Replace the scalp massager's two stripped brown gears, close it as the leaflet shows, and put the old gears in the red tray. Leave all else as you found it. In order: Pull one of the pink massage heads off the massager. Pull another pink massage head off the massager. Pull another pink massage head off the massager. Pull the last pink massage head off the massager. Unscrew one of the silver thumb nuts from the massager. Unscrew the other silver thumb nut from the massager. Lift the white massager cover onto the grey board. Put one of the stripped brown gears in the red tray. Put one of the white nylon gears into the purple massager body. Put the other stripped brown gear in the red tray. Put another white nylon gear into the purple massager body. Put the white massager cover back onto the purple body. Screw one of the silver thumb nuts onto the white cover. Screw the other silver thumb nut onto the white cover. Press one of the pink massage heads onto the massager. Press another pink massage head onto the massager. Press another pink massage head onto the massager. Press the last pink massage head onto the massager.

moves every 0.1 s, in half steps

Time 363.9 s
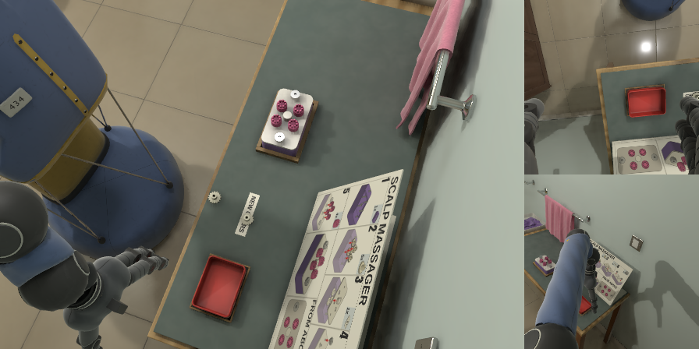C568 R434705275500600499548501588152t500408677i515590678m485590678e328617247

R498498502
hold
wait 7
R501496504t500501500i500499500m500499500
R502496508t500509500i500491500m500491500e501496504
R503498512500498500500t500512500i500488500m500488500e500488510
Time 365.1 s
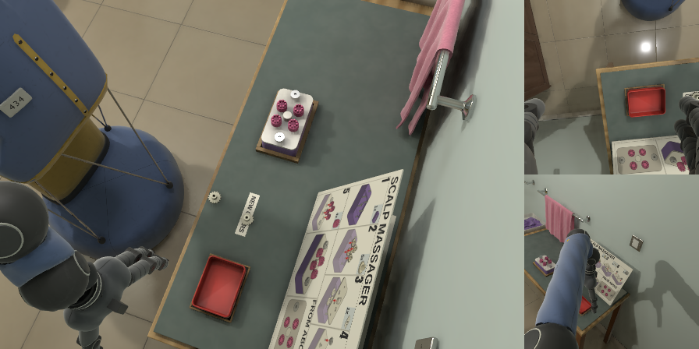C568 R434705275500600500548500588152t500409677i515589678m485589678e328616248

R506498519500496500500t500511499i500489499m500489499e503482514
R512500526500494500500t500508499i500490499m500490499e510480516
R518502535500492500500t500506500i500489500m500489500e514472526
R522502542500488498500t500506500i500488500m500488500e517468533
R524502552500486498500t500506500i500488500m500488500
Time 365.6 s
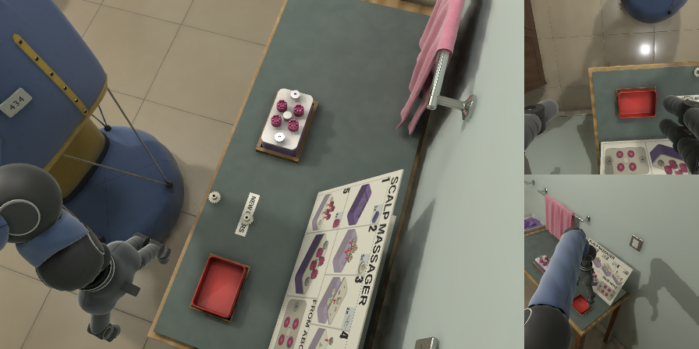C568 R438706282500600499542501591119t500426677i515568678m485568678e331608255

R527504560500484500500t500507500i500488500m500488500e537488519
R535508566500482500500t500508500i500488500m500488500
R541506573500482500500t500509500i500488500m500488500
R542506579502480498500t500509500i500488500m500488500e555492525
R541506583502478498500t500509500i500488500m500488500
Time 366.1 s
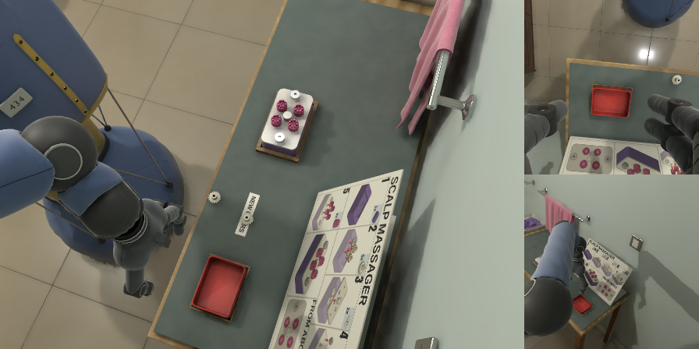C568 R447708300500600499527501596088t500439677i515549678m485549678e345604262

R541506583502478498500t500510500i500488500m500488500
R543506583500478500500t500510500i500488500m500488500e562494531
R544508580500478500500t500511500i500490500m500490500
R543508583502478500500t500512500i500495500m500495500e561496536
R543508583502480498500t500512500i500496500m500496500e565508527
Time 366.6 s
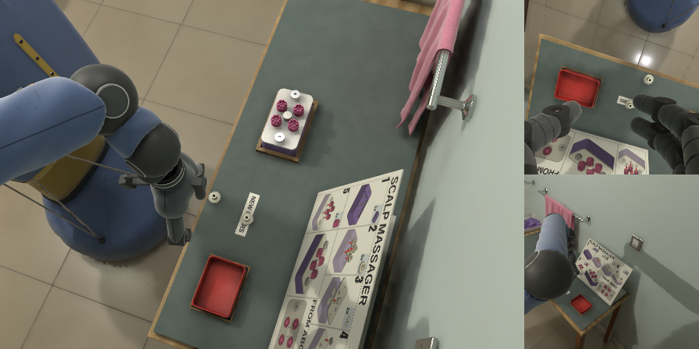C568 R459711321500600499507501600056t500455677i515533678m485533678e362601273

R545506582502480498500t500512500i500498500m500498500
R545508582502478500500t500505499i500494499m500494499
R543508583500478500500t500503500i500499500m500499500
R543508583500478498500t500505499i500497499m500497499
R540506581502478498500t500512497i500494498m500494498e554502550
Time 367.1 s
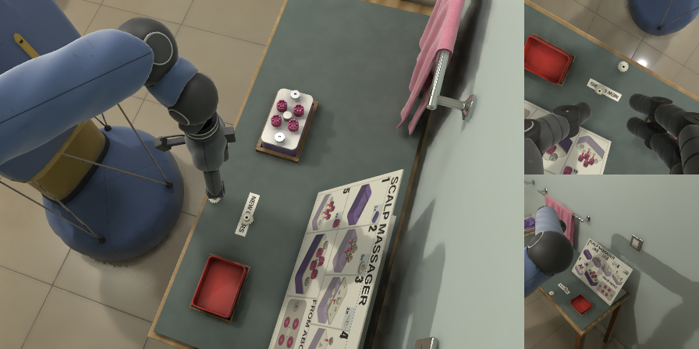C568 R471714343500600498487502599041t500466676i515529678m485529678e379602284

R542508579502480500500t500501500i500502500m500502500
R542510579500480500500i500504501m500504501
R544514580502478498500e557508555
R542516581502478498500
R538520580500478498500
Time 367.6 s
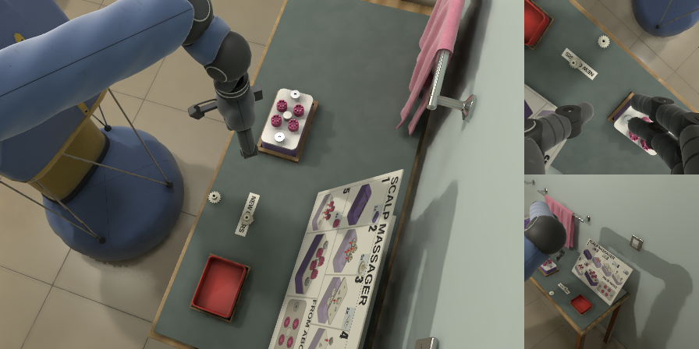C568 R483717363500600499468501595042t500467676i515531678m485531678e394603300

R540526579500478498500
R539530573502480500500e553518554
R537534568502480500500
R532536561500482498500
R526538554500484498500
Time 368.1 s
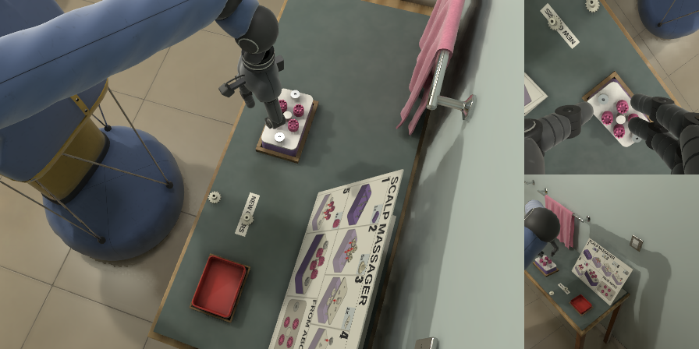C568 R493726382500600499451501587042t500467676i515531678m485531678e408607315

R522532542502486498500
R516528535502488498500
R513522530500490498500
R511518524500492500500
R508510517
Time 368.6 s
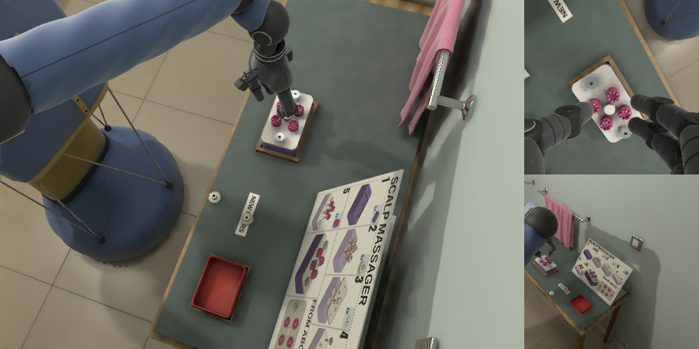C568 R497733390500600499442501581042t500467676i515531678m485531678e415611322

R505506511500498500500
R501502506
hold
hold
hold
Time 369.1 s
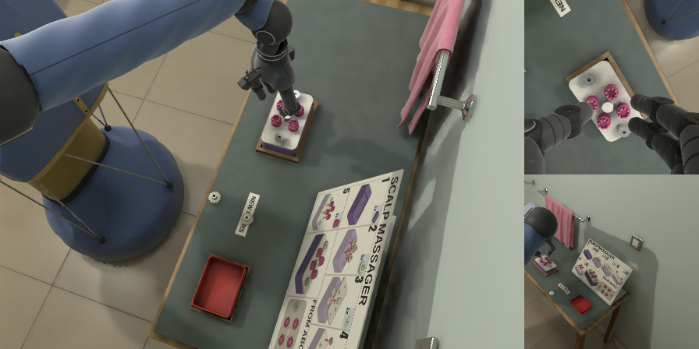C568 R498735392500600499441501581042t500467676i515531678m485531678e416612323

hold
R498498502
R497496505
hold
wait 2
R505502503500504500500t500504500i500496500m500496500
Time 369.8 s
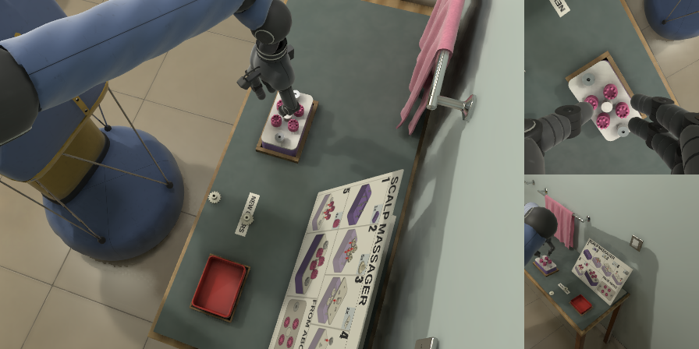C568 R498734392500600499441501581042t500467676i515531678m485531678e416612323

R511506506500508498500e510508508
R523514511500514498500t500504500i500495500m500495500
R532518515500520500500i500498500m500498500
R537524519500522500500t500509498i500494499m500494499
R539526518500524500500t500502500i500499500m500499500
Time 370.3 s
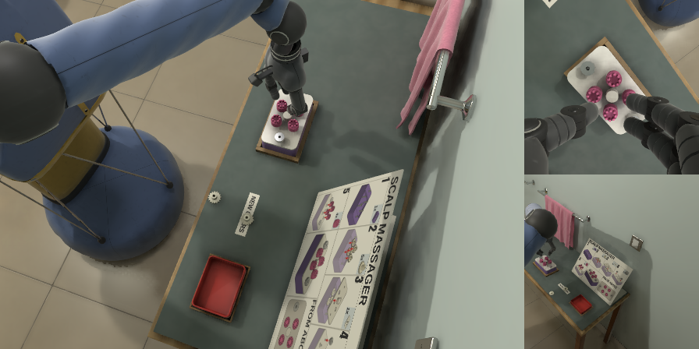C568 R505739394500600499453501588030t500473676i515526678m485526678e421617327

R537526519500526498500t500507499i500494499m500494499
R535528519500526498500t500497502i500501501m500501501
R530530516500524498500t500497501
R523532513500522500500
R512526508500516500500
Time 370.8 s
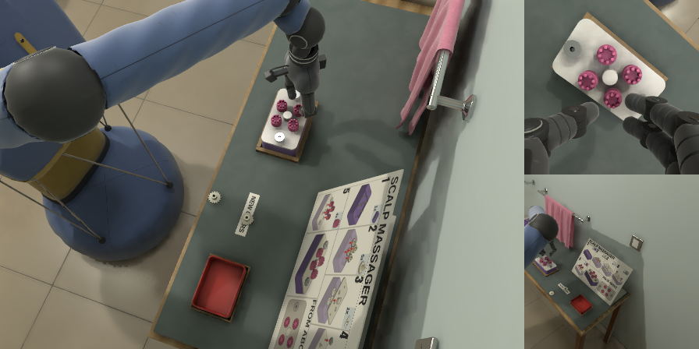C568 R514748398500600499475501597029t500473677i515525678m485525678e429627332

R502518502500510498500i500501500m500501500e509514502
hold
hold
R498498502
hold
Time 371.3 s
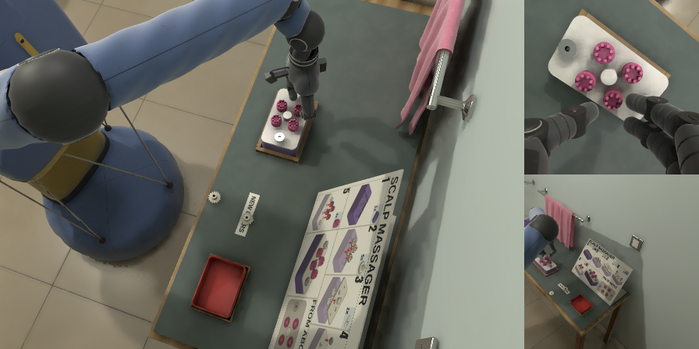C568 R514749398501600499478501598030t500473677i515525678m485525678e430628332

hold
hold
R498500500
R496502501
R494506501
R494508501
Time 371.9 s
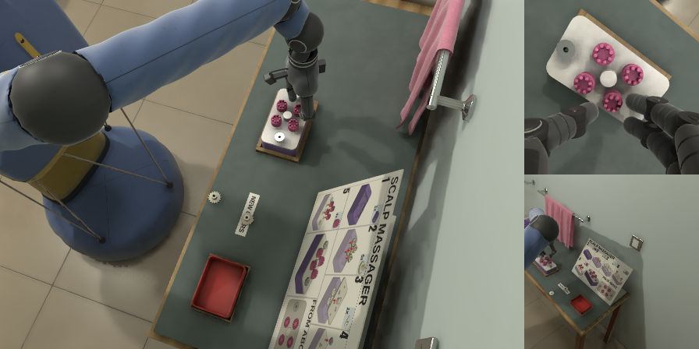C568 R514751398501600499478501598030t500473677i515525678m485525678e430629332

R496508501
R498508502500502500500
R498510502
R498510502
R500508500
